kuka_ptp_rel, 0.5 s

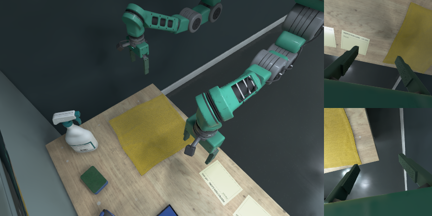R joints -5 -9 88 40 107 162 112, 491 -196 1046, 2 0 -100, 0 -100 0, 104. L joints 7 27 71 15 123 145 115, 591 303 1076, 2 0 -100, -1 -100 0, 97. Torso joints 314. Camera 848 433 1684, -36 -45 -82, -78 62 0

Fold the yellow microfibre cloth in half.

R: PTP_REL {A1 -3.45, A2 21.34, A3 -24.43, A4 2.27, A5 17.42, A6 -22.36, A7 21.33}
R: GRIP(44.4)
L: PTP_REL {A1 -4.14, A2 6.55, A3 -12.02, A4 3.08, A5 14.90, A6 -19.64, A7 13.87}
L: GRIP(39.9)
SET_torso({t1 -2.2})
